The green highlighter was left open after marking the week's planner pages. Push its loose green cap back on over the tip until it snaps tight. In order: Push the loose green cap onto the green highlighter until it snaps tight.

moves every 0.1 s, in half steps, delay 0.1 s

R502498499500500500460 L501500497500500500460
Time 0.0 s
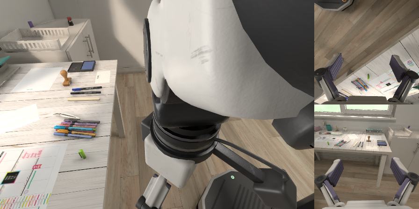C542 R567554459403507477477494597096e662487449 L508563277500600500440500420096e525464214

R502498499516498504460 L493502504501494502460
R502498499541498510460 L481506511501486506460
R502498499571496517460 L457514529502478511460
R502498499596494523471 L432524546504472514477
R502500499610492527500 L414532559505468516500
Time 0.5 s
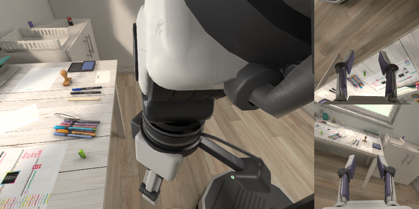C542 R567553459403507478477461589042e662487449 L502565281495600500449498414046e523460221

R502500499615490528500 L408536563505468516500
R502498499617490527500 L405536563505470516500
R502496499615492528500 L408536561505472516500
R502496496615492528500 L408536561508472516500
R502498496615492528500 L409538562508472516500
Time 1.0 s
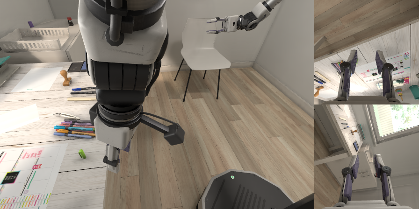C542 R567554459403507478489402516034e662487449 L480574296484599500472495404040e516455255

R502498496609492525500 L406542562505472516500
R501498497596492523500 L408544561505472516500
R495500491569490517500 L410548560505472516500
R486502481540486508500 L413550558506470517500
R474508465523478500500 L423554550505472516500
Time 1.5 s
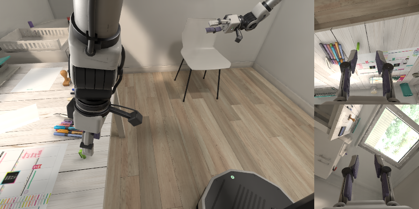C542 R567554459403507476508418443034e662487449 L458585311473596497496496400040e509467281

R460514450520470495500 L438552540507474515500
R455516445520470495500 L459544525505480511500
R462512453516476495500 L477532512504486510500
R478506469508484498500 L492516502
R493500485504492500500
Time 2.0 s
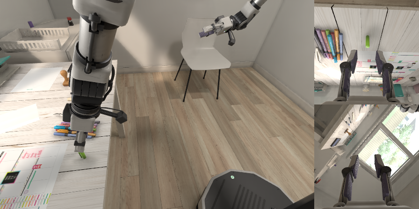C542 R557558449411515458519428434034e644484447 L447596319465594494514499401040e505481295

hold
hold
hold
hold
hold
R502496496 L501498495
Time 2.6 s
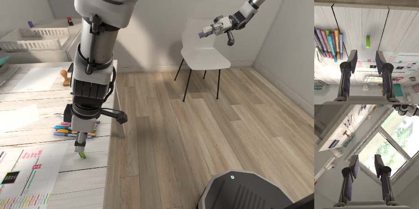C542 R557558448412516456521428433034e642484446 L447596319465593495514500401040e505482295

L503498493
R502496496
hold
R501498497
hold
L501502497
L500516496
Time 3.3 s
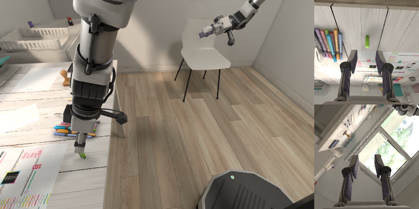C542 R557557447412516456521428433034e642483446 L447596319465593495514500401040e505482295

L497530495
L493538493
L490536495
L492530495
L493522497
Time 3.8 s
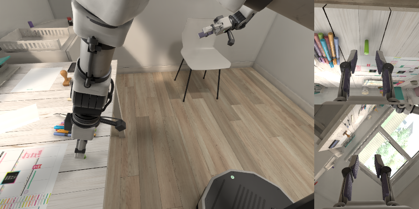C542 R557557447412516456521428433034e642483446 L445604318465593495514500401040e503487296

L496512498
L498508497
hold
hold
hold
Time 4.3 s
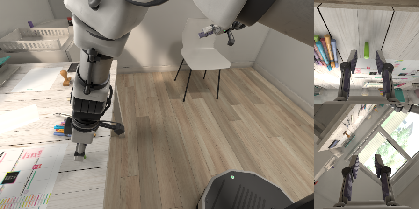C542 R557557447412516456521428433034e642483446 L444607318465593495514500401040e502491296

hold
hold
L503498498
hold
hold
L503498498500498500460
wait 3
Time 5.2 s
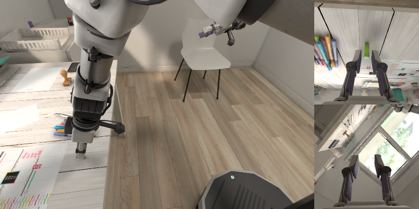C542 R557557447412516456521428433034e642483446 L444606318465593494515500401011e502491297

hold
L502492499
L502478499
L503458498
L502444496
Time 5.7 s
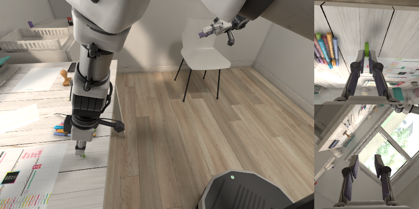C542 R557557447412516456521428433034e642483446 L444604318465593494515500401009e502489296

L502450496
hold
L502494496
hold
hold
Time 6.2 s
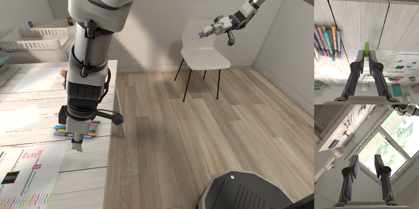C542 R557557447412516456521428433034e642483446 L444597318465593494515500401010e504483294

R499498494503494501500 L508488505510508501500
R495500489505488504500 L518476515517516501500
R487504480509482506500 L530470526523526503500
R480506470511478507500 L540470532520532502500
R474510465511476507500 L546474537520534502500
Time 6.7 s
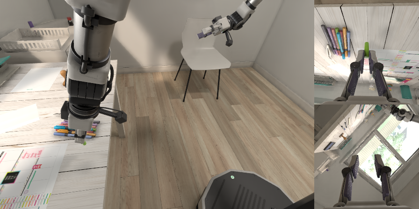C542 R555558445415515449528432433034e638484445 L448592322464593508503510401009e505478291

R469512460511476507500 L550476540522534501500
R467514457511476507500 L551478541524536502500
R465512454511474507500 L553478540525536503500
R464512452511474507500 L554480539523536503500
R461514451512476509500 L557482540521536504500
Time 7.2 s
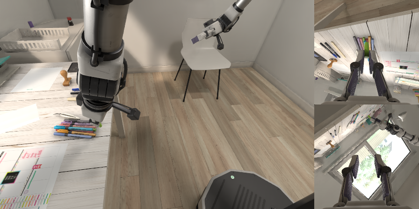C542 R547561436427516434546440434034e622487441 L458586333468588534475527407009e508471288

R460516450512476509500 L557484540516536504500
R460516450510476508500 L557484540515536505500
R460516450510476508500 L557484543513538506500
R460516450511476507500 L556482546511540507500
R462516448512476509500 L555484544510540505500
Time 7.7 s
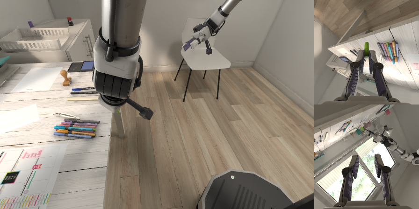C542 R536566424441519421563450441034e605492434 L470582343477582553447535423010e510468289

R460518447511476507500 L555484544510540505500
R459518448511478507500 L555486544510542505500
R459518448511478507500 L555486544508542505500
R460516447512476509500 L553486545505542504500
R462518446512476509500 L552486543505542504500
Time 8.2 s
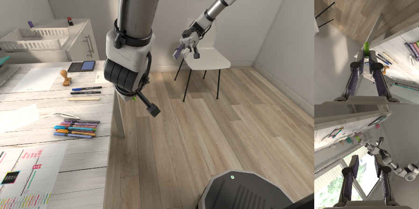C542 R526570411457524413577460451034e592498424 L483578354493577563424536447010e514466295

R462518446511476507500 L551488541503542505500
R462518446510476508500 L547490539500542504500
R462518448510476508500 L546492537497542507500
R463518447512476509500 L545494536494540506500
R466518448512478509500 L542494535491538508500
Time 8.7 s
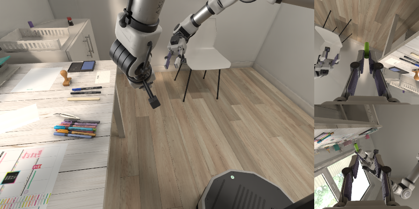C542 R516575399475530408589469466034e582508414 L494576364511578562408532476010e520466304

R469518449511478507500 L540496532489538509500
R471518449511476507500 L538498531487538513500
R473518451511476507500 L537500529486536511500
R480516456510480508500 L530502526487530510500
R488514465507484507500 L524504520489524509500
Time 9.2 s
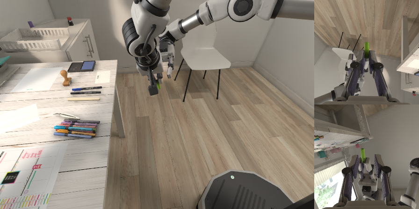C542 R508580387492539408596477482034e575520405 L503576372521585548403523502009e530466316

R497508476505490504500 L516504511493518507500
R501504486504494502500 L509504506495510503500
L505502501497504502500
R504498495
hold
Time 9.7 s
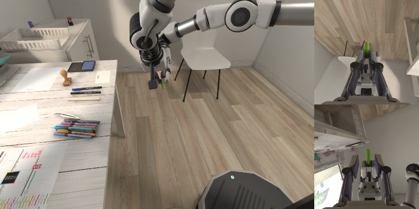C542 R506582383497542409597481488034e573527401 L505577375522589540403519512010e534468322

hold
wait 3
R510498496
R511496498
hold
hold
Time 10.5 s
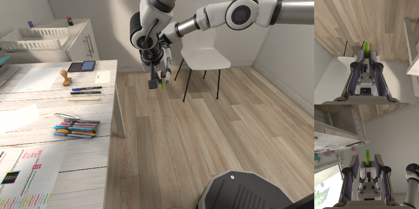C542 R507582382497542409597480488034e573525401 L505577375522589540403519512009e534468322

R505498497
hold
R506500494
R504502488
R505504481
R506506475501498502500
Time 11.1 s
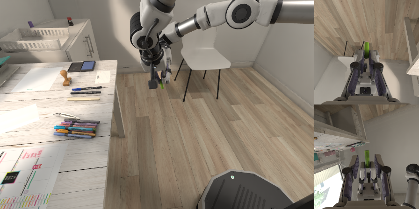C542 R507582381497542409597481488034e573525401 L505577375522589540403519512009e534468322

R505508474
R503508475
R504504479
hold
R504498495
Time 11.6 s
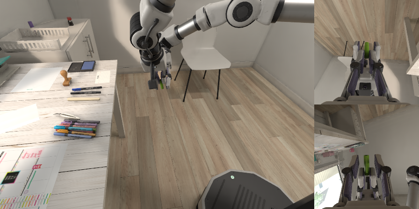C542 R507584376498542409598481489034e572523398 L505577374522589540403519512009e534468322

hold
hold
hold
R504498500500500500466
hold
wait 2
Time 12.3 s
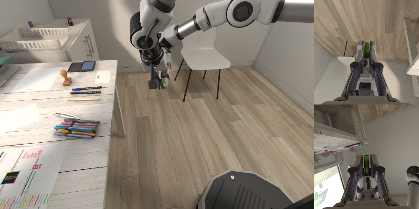C542 R507584376498542409598481489010e572522398 L505577374522589540403519512010e534468322

hold
hold
L502498499500500500520
hold
hold
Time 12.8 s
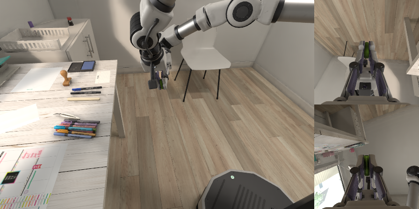C542 R507584376498542409598481489009e572523398 L505577374522589540402519512021e534468322

hold
L501492497
L498476489
L491464482500496500500
L485466476496486498500
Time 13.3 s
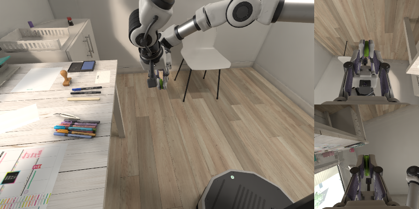C542 R507584376498542409598481489009e572522398 L504574374522589541402519511030e534466321

R502498496499502498500 L478476476492474498500
R501496497498508492500 L468488475489466497500
R497496499495514484500 L461496475489462497500
R492494502491520477500 L457504472488460496500
R486494504488524472500 L455510472487460498500
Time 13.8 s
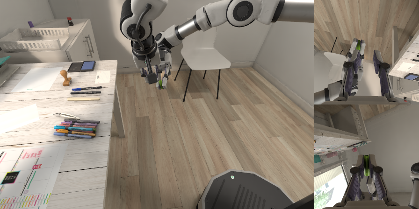C542 R506584376495540409595474483009e572522398 L497570367515591539403521486030e533462315

R482492504488526470500 L452514471487460498500
R479492504489526471500 L450518472487460498500
R479492504489524471500 L450522472487460498500
R477490505489524471500 L450524472487460498500
R477490505489526471500 L451526474487462498500
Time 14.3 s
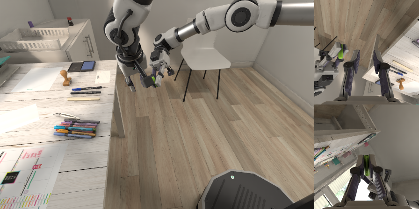C542 R500583378485534407580449469009e573527399 L484575361505594533414521453030e526465311

R477490505488526472500 L451528474486460497500
R475490506488526472500 L451530474487460498500
R476492507489524471500 L451532474486460499500
R476490507489526471500 L451534474486460499500
R477492505489526471500 L451534474487460498500
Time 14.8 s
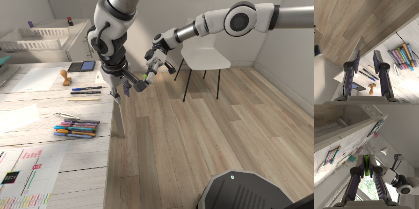C542 R493581380474531408557429460009e573530399 L472582354498597523435516426030e519472309

R475490506489526471500 L452536475487460498500
R477492505489526471500 L455538476487462498500
R476490507489526471500 L456540478487460498500
R478490506489526471500 L458542477487460498500
R477490505489524471500 L461544479487460498500
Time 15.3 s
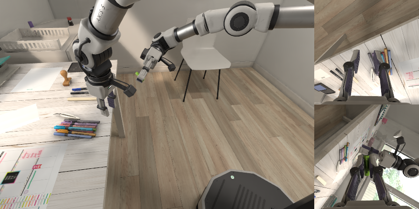C542 R486580382462530413528414458009e573530399 L460591349495599512464509407030e511483308

R479490504489526471500 L468544482487462498500
R480492505489526471500 L478540487488468500500
R483492506489526471500 L488532491491476501500
R484492505489524471500 L495522496496484500500
R487492506491524473500 L499512498497490499500
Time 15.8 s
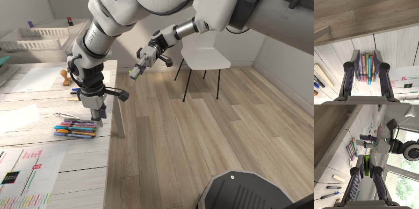C542 R479578383452533419497407463009e572527398 L453601345495600501490501400030e507496310

R490494504491520477500 L502504499
R497494502494516483500
R502496499495512489500
R504496500498508492500
hold
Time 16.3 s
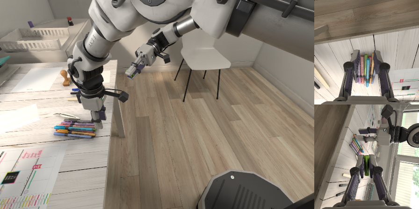C542 R477578384446536424478407471009e572522397 L452603345496600500493500400030e507498310

hold
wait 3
L505496501
hold
hold
L503498501
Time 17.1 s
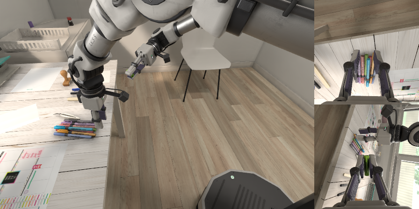C542 R477578384446537424476407471009e571521397 L453602345495600501493500400030e507498311

hold
L503500501500500500486
L506510499499498503500
L508526498
L511538498
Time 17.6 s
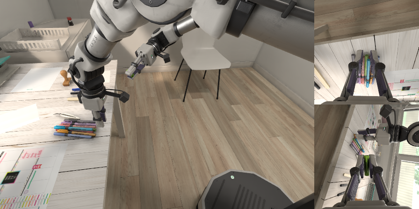C542 R477578384446537424476407471009e571521397 L453604345495600500494500400016e507498311

L506544499500498500500
L502540499
L493532500
L484518500
L478506499
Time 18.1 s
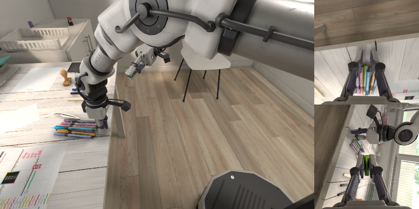C542 R477578384446537424476407471009e571521397 L452614345495600500495500400016e506506312

L475498501
L475498501
L477498500
L481500500
L486500499
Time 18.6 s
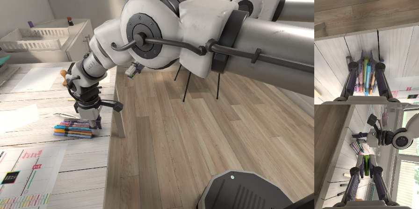C542 R477578384446537424476407471009e571521397 L446614346495600500495500400016e504514311

L491500501
hold
hold
L502500499
hold
